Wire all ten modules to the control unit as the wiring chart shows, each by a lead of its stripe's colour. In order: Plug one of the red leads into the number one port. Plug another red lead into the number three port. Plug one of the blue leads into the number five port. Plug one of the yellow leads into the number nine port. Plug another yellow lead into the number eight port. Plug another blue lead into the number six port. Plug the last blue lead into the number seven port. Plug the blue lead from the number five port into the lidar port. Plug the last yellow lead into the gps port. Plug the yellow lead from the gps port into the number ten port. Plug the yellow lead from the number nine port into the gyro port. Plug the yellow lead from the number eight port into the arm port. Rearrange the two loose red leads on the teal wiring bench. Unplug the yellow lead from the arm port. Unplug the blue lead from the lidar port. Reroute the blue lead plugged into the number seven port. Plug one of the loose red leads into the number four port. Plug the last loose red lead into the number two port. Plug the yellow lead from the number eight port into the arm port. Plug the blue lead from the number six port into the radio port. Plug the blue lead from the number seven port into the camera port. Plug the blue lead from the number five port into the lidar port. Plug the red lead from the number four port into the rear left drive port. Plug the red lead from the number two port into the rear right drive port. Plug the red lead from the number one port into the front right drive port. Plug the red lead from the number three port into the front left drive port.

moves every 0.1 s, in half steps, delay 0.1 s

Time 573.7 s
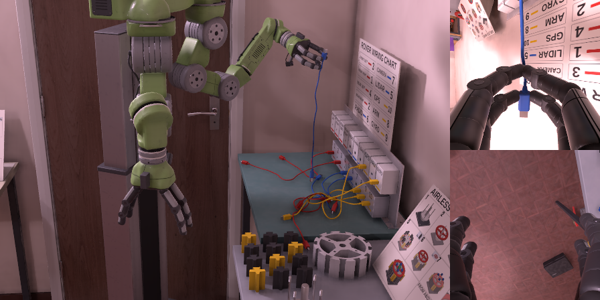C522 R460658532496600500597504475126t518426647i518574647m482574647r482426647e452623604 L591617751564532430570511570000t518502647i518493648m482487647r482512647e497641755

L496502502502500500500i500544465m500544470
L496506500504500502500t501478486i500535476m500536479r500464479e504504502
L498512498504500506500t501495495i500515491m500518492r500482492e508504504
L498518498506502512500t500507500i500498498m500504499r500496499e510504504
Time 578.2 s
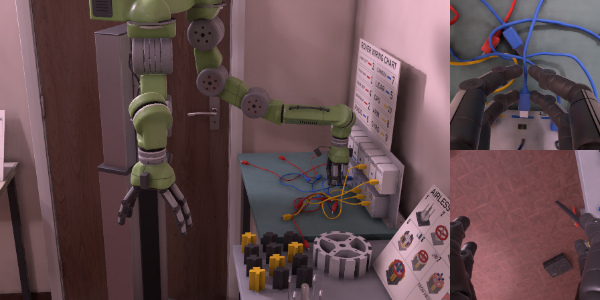C522 R459658532496600500597504475126t518426647i518574647m482574647r482426647e452623604 L602726723501600499478501598005t518511646i518490646m482487647r482513647e527650734

L506500502
L510500502500502502500m500524488r500476488
L512500502
L514500502r500475488
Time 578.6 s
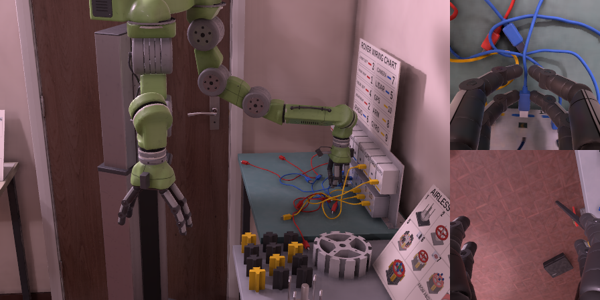C522 R459658532496600500597504475126t518426647i518574647m482574647r482426647e452623604 L604726723500600499479501598005t518511646i518490646m482487647r482513647e530648734

L512500502m500525488
L510500502
L506498504m500526487r500474487
L502498504
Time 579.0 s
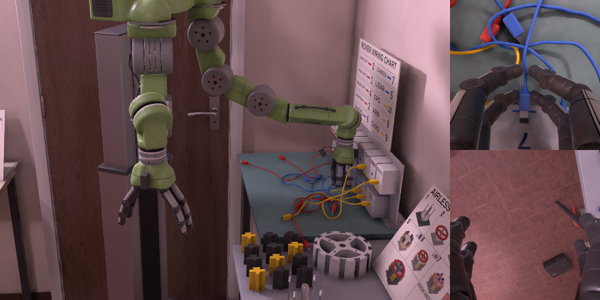C522 R459658532496600500597504475126t518426647i518574647m482574647r482426647e452623604 L607726723500600499479501598005t518511646i518490646m482487647r482513647e532647733

L504500502
L506500502
L506498502m500527486r500473486
L504498504
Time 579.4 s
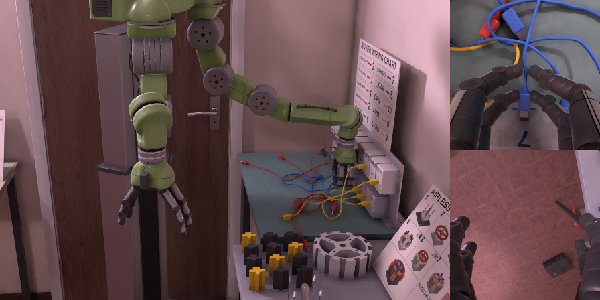C522 R459658532496600500597504475126t518426647i518574647m482574647r482426647e452623604 L608726723500600499479501598005t518511646i518490646m482487647r482513647e533647733

L502498502r500472486
Lm500528486
Lm500528485
Lr500471485
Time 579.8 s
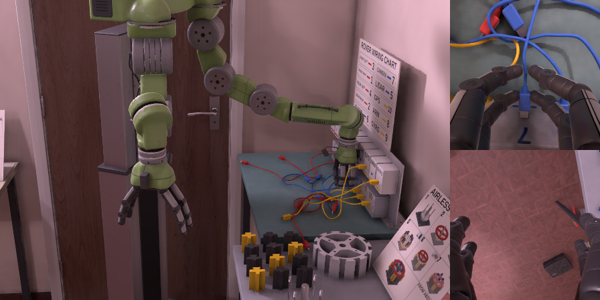C522 R459658532496600500597504475126t518426647i518574647m482574647r482426647e452623604 L609726723500600499479501598005t518511646i518490646m482487647r482513647e534646733

Lm500529485
hold
L500500502r500470484
Lm500529484
L502498502m500530484
Lr500469484
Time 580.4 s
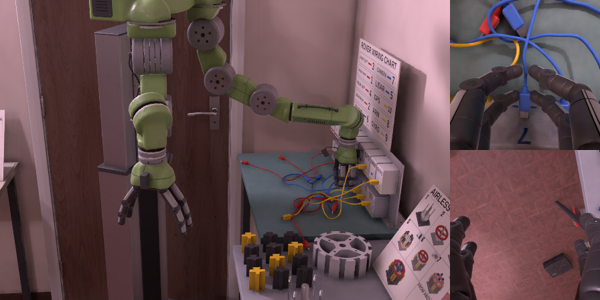C522 R459658532496600500597504475126t518426647i518574647m482574647r482426647e452623604 L609726723500600499479501598005t518511646i518490646m482487647r482513647e534646733

L502500502
L502500502r500468483
Lm500531483
hold
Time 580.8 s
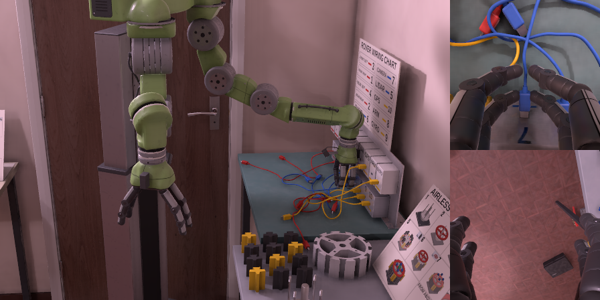C522 R459658532496600500597504475126t518426647i518574647m482574647r482426647e452623604 L609726723500600499479501598005t518511646i518490646m482487647r482513647e534646733

hold
L502496502t500495500i500504500m500510496r500489496
L502494502m500504498r500496498
L502494502500500498500t500495500i500504500m500502499r500497499
L500494502t500498500
L500496502500500498500t500493496i500510495m500514494r500485494
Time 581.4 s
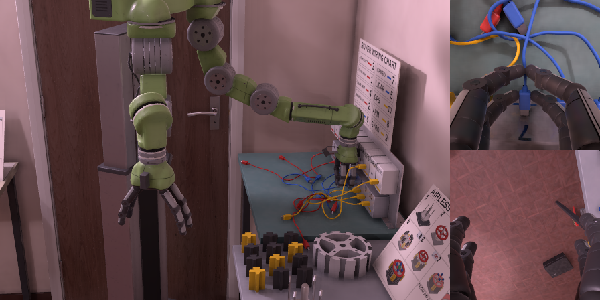C522 R459659532496600500597504475126t518426647i518574647m482574647r482426647e452623604 L609725723501600499479501598000t518506647i518492647m482486647r482514648e534646733

L500496502t500484490i500524485m500528485r500471485
L502496502500500498500t500475483i500536474m500541474r500459473
L506498504t500473482i500538471m500543470r500456469
L508498504t500474483r500457470
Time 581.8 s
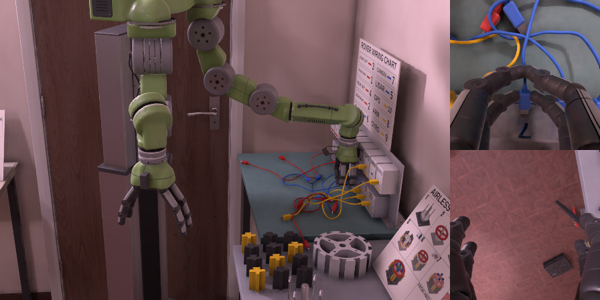C522 R459658532496600500597504475126t518426647i518574647m482574647r482426647e452623604 L610725723501600499479501598000t518504645i518495645m482488646r482513647e534646733

L508498504i500537472
L508498502
L510498502
L510496504
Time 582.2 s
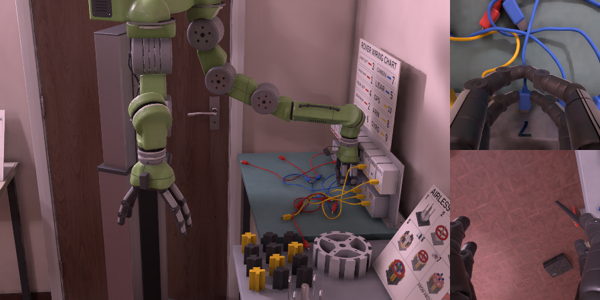C522 R459659532496600500597504475126t518426647i518574647m482574647r482426647e452623604 L611725723501600500479501598000t518503645i518495645m482488646r482513647e535646733

L512496504
L514496504
L514498502500500496500
L512498502
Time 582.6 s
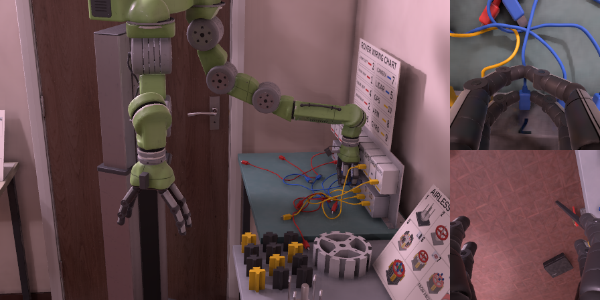C522 R459659532496600500597504475126t518426647i518574647m482574647r482426647e452623604 L612725724501600500479500598000t518503645i518495645m482488646r482513647e537645733

L514496502m500542471
hold
hold
L514496504498500498500
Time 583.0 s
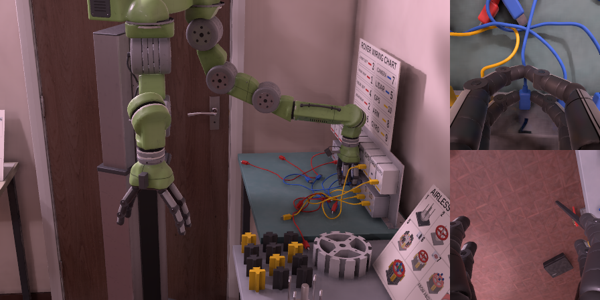C522 R459658532496600500597503475126t518426647i518574647m482574647r482426647e452623604 L612725724502600500479500598000t518503645i518495645m482488646r482513647e537645733

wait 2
L512496502
hold
L510496502
L506496502
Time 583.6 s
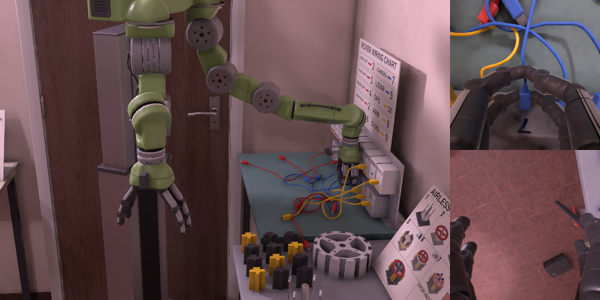C522 R459658532496600500597504475126t518426647i518574647m482574647r482426647e452623604 L612725724502600499479501598000t518503645i518495645m482488646r482513647e537645733

L504496502
L502496502
L500496500
L498496500500500500500
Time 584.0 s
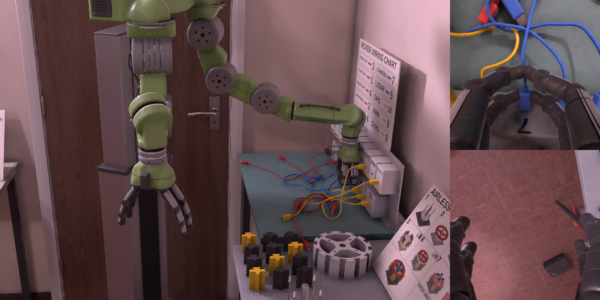C522 R460659532496600500597504475126t518426647i518574647m482574647r482426647e452623604 L612725724502600499479501598000t518503645i518495645m482488646r482513647e536645733

hold
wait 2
Lt500478486i500533477m500539475r500460474
L498498502t500491494i500517490m500523488r500476487
Lt500508500i500496499m500502498r500497497
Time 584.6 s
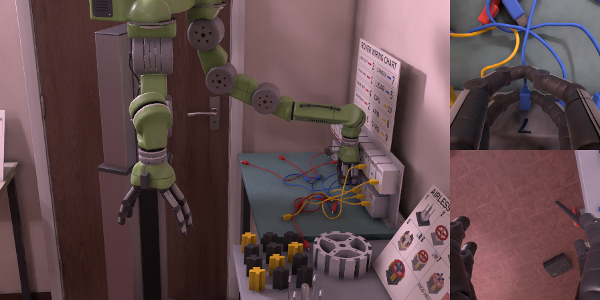C522 R459658532496600500597504475126t518426647i518574647m482574647r482426647e452623605 L612725724502600499479501598000t518504645i518495645m482488646r482513647e535645733

Lt500514502i500487502m500494500r500505500
Lm500494500r500505500
Lm500494501r500504500
Lm500498501r500502500
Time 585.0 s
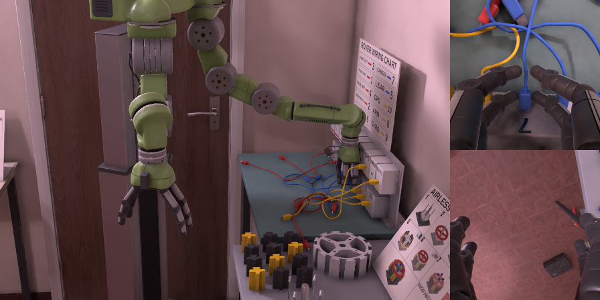C522 R459658532496600500597504475126t518426647i518574647m482574647r482426647e452623604 L612725724502600499479501598016t518517646i518484646m482483646r482518647e535645733

Lr500501500
Lm500501500r500499500
hold
L498498502
L496496502
L496492502
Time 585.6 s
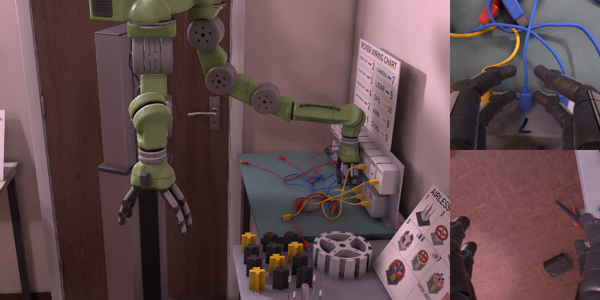C522 R459658532496600500597504475126t518426647i518574647m482574647r482426647e452623604 L611725724502600499479501598020t518518647i518482647m482482647r482518646e535646733

L494488502
L488482500
L478476500
L462468497500494500500
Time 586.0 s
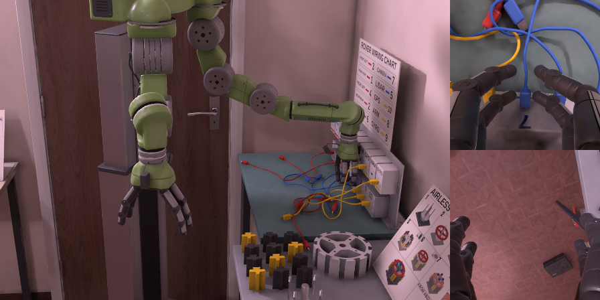C522 R460658532496600500597504475126t518426647i518574647m482574647r482426647e452623604 L609721723502600499479501598020t518518647i518482647m482482647r482518646e532646733

L442462489500482500500
L434462485500472500500
L438470481500466502500
L446476479500464502500
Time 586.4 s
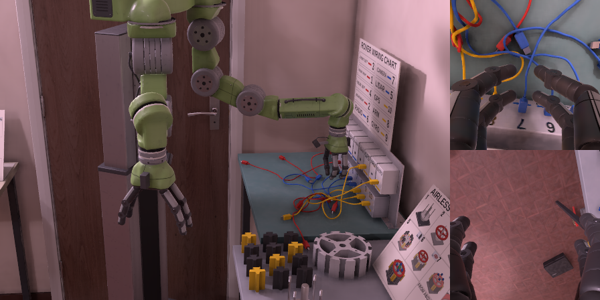C522 R459658532496600500597504475126t518426647i518574647m482574647r482426647e452623604 L596714720503600500462501593020t518518647i518482647m482482647r482518646e520648734

L452478479500462502500
L452478481500462502500
L450478483500462502500
L452482483500464502500
